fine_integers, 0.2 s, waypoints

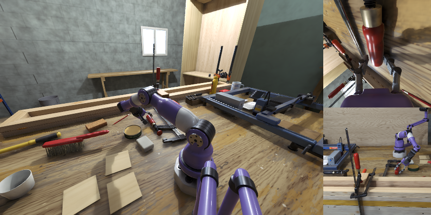R 326 -315 27, -24 -66 -71, 57 50 -66, 44. Camera 28 312 438, 27 -86 -43, -95 -30 0
32629,-31457,2664,10168,27081,-11943,4441

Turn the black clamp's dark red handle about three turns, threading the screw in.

32594,-31504,2592,10182,27085,-11925,3803
